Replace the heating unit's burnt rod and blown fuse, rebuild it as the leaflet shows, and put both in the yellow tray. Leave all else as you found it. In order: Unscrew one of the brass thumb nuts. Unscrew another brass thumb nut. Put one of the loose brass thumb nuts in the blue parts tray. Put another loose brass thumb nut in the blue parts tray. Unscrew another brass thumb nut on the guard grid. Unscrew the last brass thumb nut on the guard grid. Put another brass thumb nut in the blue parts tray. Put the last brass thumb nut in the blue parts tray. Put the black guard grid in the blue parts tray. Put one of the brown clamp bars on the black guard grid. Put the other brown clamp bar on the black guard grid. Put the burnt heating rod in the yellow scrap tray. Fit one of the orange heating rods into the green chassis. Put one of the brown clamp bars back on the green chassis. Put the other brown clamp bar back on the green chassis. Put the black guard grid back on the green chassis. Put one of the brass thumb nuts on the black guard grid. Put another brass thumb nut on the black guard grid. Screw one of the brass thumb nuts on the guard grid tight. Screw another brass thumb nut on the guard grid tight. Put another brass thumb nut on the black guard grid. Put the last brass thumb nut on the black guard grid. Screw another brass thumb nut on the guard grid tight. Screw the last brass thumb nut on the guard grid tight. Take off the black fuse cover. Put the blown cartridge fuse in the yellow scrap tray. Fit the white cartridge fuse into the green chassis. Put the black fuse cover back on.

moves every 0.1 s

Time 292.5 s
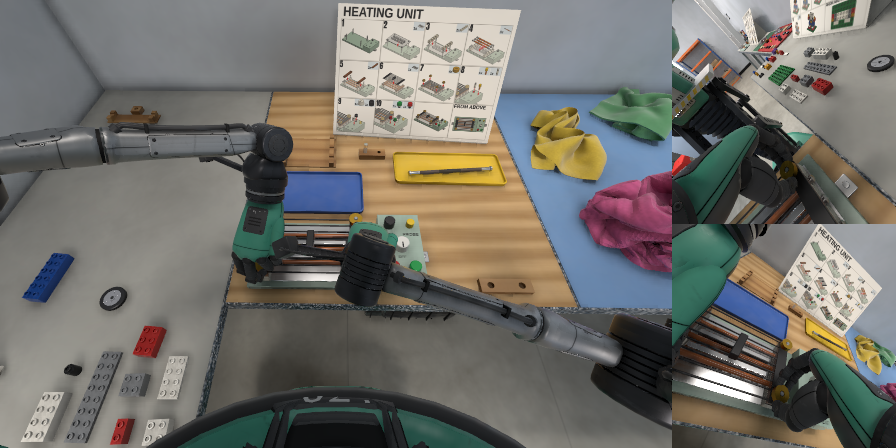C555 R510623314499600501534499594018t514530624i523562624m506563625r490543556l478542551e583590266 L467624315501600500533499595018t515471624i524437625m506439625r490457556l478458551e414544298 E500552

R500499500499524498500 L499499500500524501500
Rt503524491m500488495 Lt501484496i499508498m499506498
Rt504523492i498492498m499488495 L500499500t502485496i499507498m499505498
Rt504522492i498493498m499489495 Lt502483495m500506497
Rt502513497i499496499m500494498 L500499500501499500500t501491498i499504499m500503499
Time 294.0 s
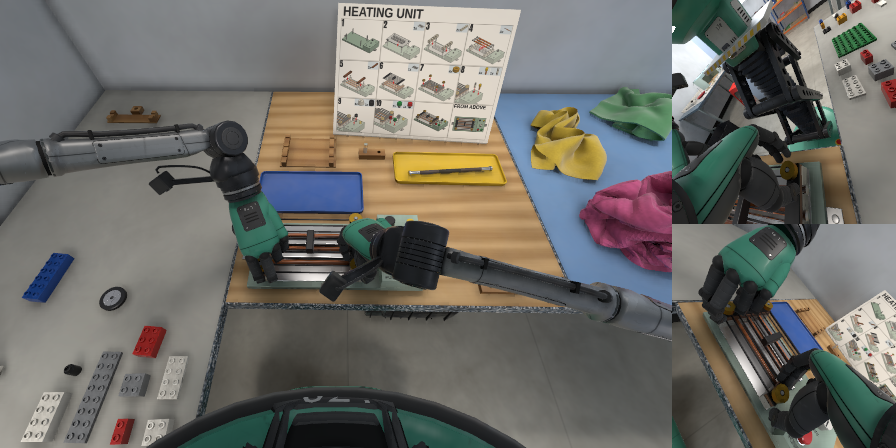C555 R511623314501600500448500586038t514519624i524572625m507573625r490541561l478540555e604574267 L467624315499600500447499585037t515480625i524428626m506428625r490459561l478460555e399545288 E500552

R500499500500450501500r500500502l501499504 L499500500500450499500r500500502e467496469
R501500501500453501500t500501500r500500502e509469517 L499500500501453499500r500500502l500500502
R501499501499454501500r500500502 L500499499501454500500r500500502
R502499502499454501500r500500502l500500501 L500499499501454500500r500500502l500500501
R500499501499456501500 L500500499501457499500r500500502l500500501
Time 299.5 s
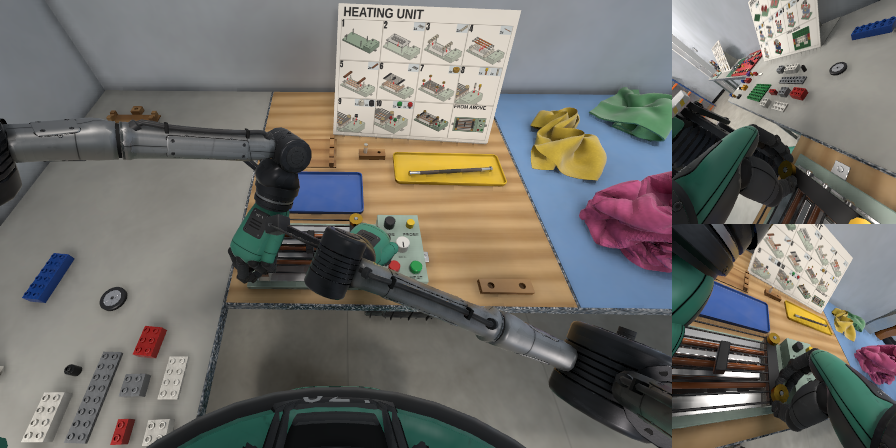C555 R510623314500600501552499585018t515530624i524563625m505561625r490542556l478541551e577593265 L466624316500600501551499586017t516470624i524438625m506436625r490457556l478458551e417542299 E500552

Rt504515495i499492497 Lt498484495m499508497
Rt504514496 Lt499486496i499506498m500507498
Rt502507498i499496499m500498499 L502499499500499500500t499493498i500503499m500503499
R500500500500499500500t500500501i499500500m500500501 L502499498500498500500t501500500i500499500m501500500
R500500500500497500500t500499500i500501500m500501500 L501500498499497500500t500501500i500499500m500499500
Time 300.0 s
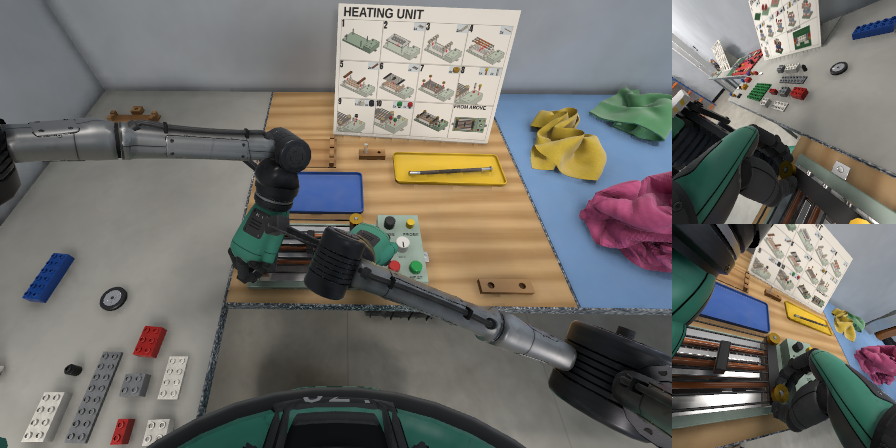C555 R510623314500600501552499585020t514529624i523564625m505562625r490542556l478541551e577593265 L466624316500600501550499587019t516471624i524437625m507436625r490457556l478458551e417542299 E500552

R500500500500495500500t500499500i500502500m500502500 L501500499499496500500t500501500i500498500m500498500
R499500500500480500500t500498499i500502500m500503499 L501500499500481500500t499501500i500498500m500497500
R500500501500460500500t500497500i500504500m500504500e542480503 L500500499500460500500t499503500i500496500m500496500
R500499500500448500500t500493500i500507500m500509500r500500503l500500503 L500499500500448500500t499508500i499491500m500493500r500500503l501502502
R500500499500445500500r500498506l501498505 L500499500500445500500r500503506l501502505e468502481
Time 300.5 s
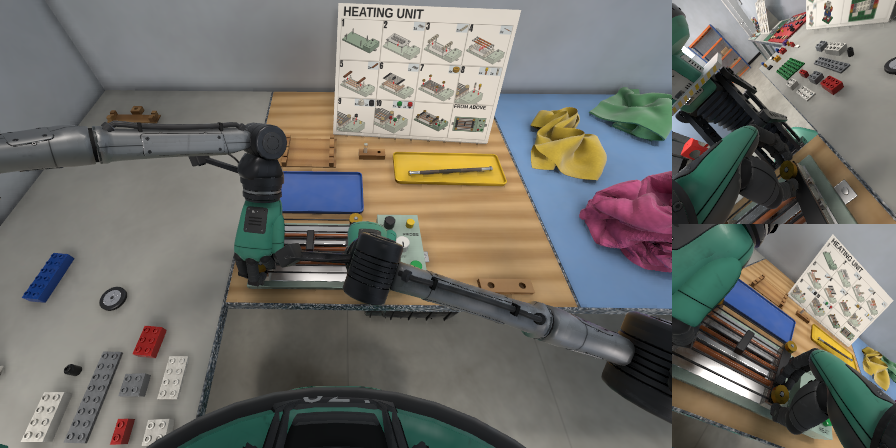C555 R510623314501600501502499600029t514524624i524569625m505568625r490543557l478541551e591586265 L467624315500600501501499600029t515476625i524432625m507431625r490457556l478459552e410545295 E500552

R500500499500444501500t501496500m501505500l500499505 L499499500500444500500t500504500i500495500r500503505l501502504
R500500498499444501500r500499505l501498505 L499500500500445499500i500499500r500501505l500501505
R500499498499445501500r500500504l501499504e526462510 L499500500500446499500r500500504l500500504e464497468
R500499499500446501500e517460519 L499499500500446500500r500500504
R500499500499449502500r500500502e507458528 L500499500501449499500
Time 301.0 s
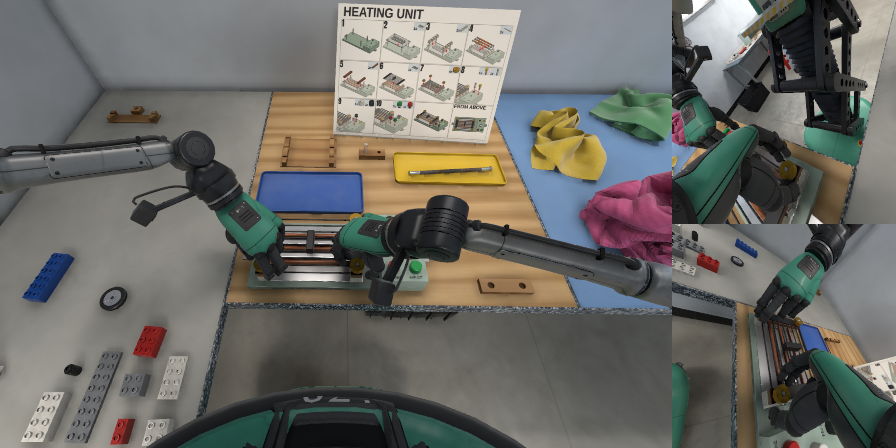C555 R511623313501600501415500553038t515520624i523573625m506573625r490541565l479539559e608566270 L466624316498600500415499552038t515480624i524427625m507427626r490460565l478461559e391543281 E500552

R501499502499453501500m500500501e498462531 L500500499501453499500
R502499503500457501500 L499499499501456500500
R501499501499461501500e487492519 L499499499500460500500
R500499500499464501500 L501499499501465499500
R500499500499466501500 L501499499501467499500
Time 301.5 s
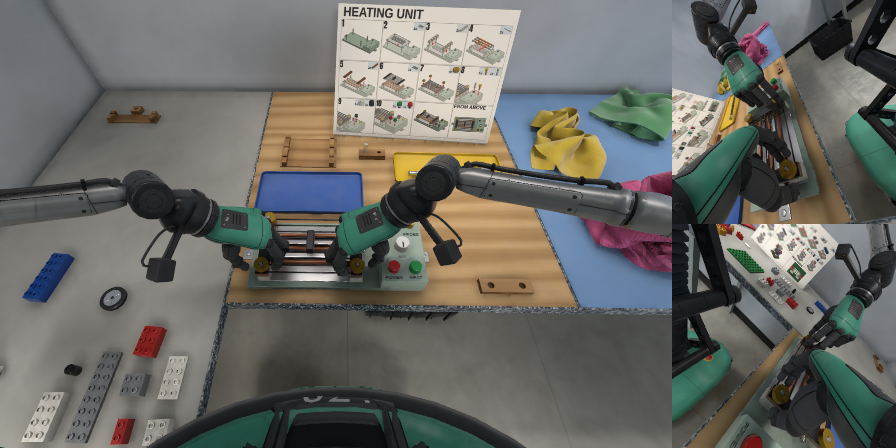C555 R512623315500600500403500477038t515520624i524573625m506573626r490540566l479539559e603556283 L466624316498600499403498475038t515480625i524427625m507427626r490460566l478460559e381540267 E500552

R499499500499466500500 L501500499500467499500e493507484
R499499501500466500500 L501500499500466500500e495517483
R500499501500466500500 L501500499500465500500e497521484
R500500500500461500500 L500500500501460500500e501526487
R500501500500453499500 L500500501501453501500
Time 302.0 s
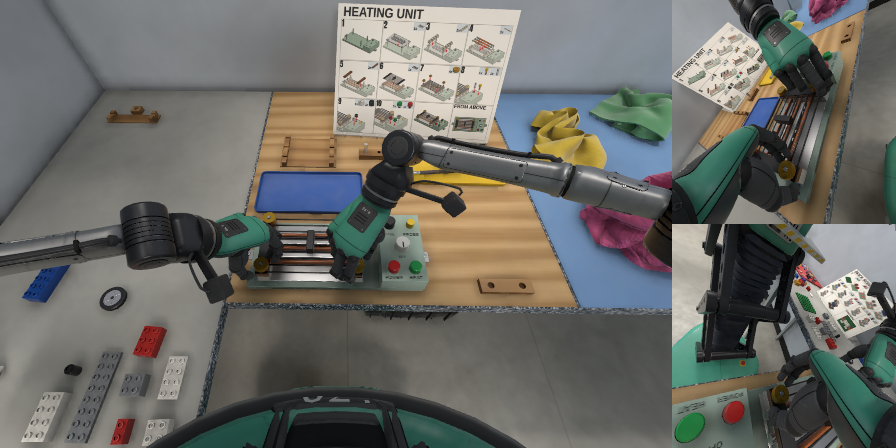C555 R511623315499600499432499427038t515520624i524573625m506573626r490540566l479539559e590557292 L466624315500600498432498426038t515480625i524427625m507427626r490460566l478460559e379548259 E500552

R500500500500448499500e457495522 L500499501501448501500
R500500501500446499500 L500499501501445500500
R500500501501445500500 L500500500500444500500
R499500500501445500500e464490512 L500500500500444501500
R500500500501457499500 L501500499500457502500
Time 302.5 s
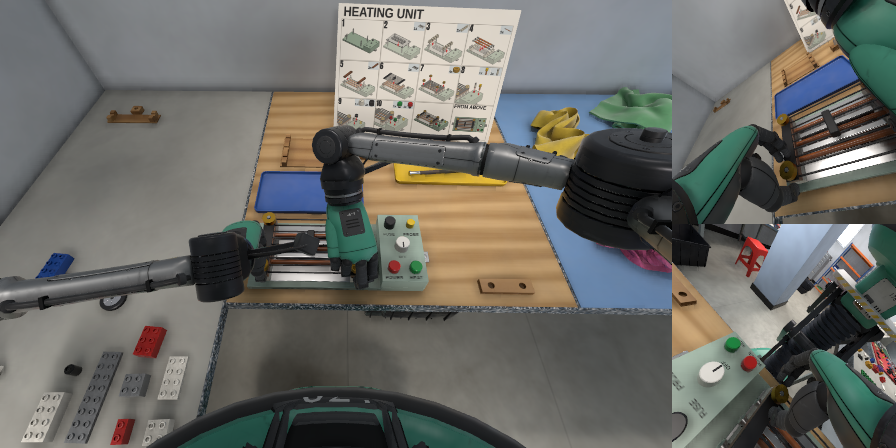C555 R510623316499600499534499406038t515520624i524573625m506573626r490540566l479539559e569554301 L466624315502600500535499406038t515480625i524427625m507427625r490460566l478460559e392567267 E500552

R500500500500479498500 L501500498499479502500
R500500500500495499500
hold
hold
R500500500501501500500t500505500i500495500m500494500 L500500500500501500500t500494500i500506500m500506500
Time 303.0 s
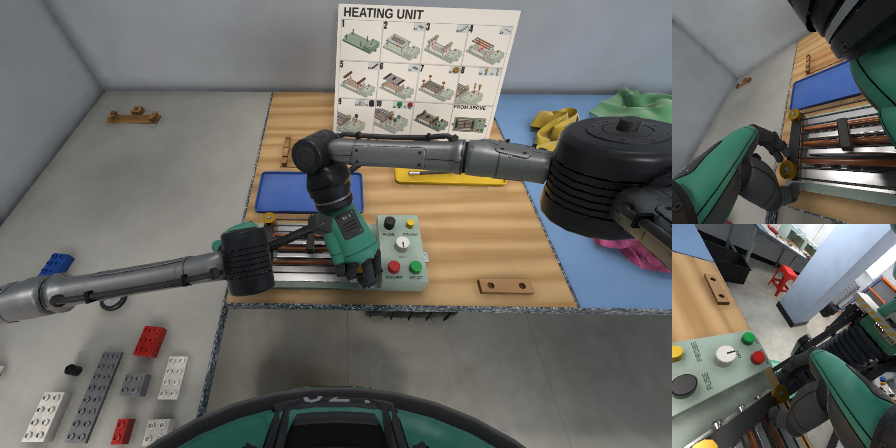C555 R510623316500600499550499414038t515520624i524573625m506573626r490540566l479539559e566553302 L466624315501600499552499414038t515480625i524427625m507427625r490460566l478460559e397571270 E500552

R500500500501502500500t500510500i500489500 L500500500500502500500t500489500i500511500m500511500
R500500500500503500500t500510500m500494500 L500500500500502500500t500492499i500504499m499504499r500500499
Rt500503500i500495500m500494500 L500500500500502500500t500499500i500502500m500502500r499500500
R500500500500502500500t500498500i500499500m500498500 L500500500500503500500t500498499i500503499m500503499
R501500500500506500500t501509497i499494498m500495498r500500499l500500499 L499500500500506500500t501486496i499509498m500509497r500499499l501500499
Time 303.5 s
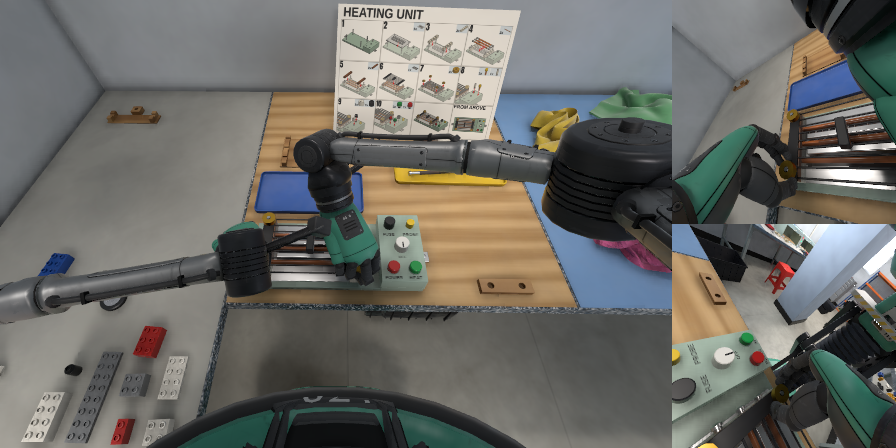C555 R510623316500600499547499412022t515528624i524565626m506565626r490540566l479539559e566553302 L466624315501600499548499412023t515472624i524435625m507434625r490460566l478460559e396570269 E500552

R500500500500525500500t502519494i498489497m499491496r500500497l501500497 L499500500500524500500t502474491i498514496m499513495r500500497l501500497
R500500500500544500500t501517495i499491497m499492496e526506493 L500500500500544500500t503470488i498515495m499515494
R500500500500553500500t502519494i498490497m500491496r500500497l501501497 L500500499500554500500t502471489r500500497
R500500500500555500500t503521493i498488496m500490496r500500497l501500497 L499500499500555500500r500500497l501500498
R500499500500552501500t503524491i498487495m500490495e542504481 L500500499500553499500l501500498e479465485
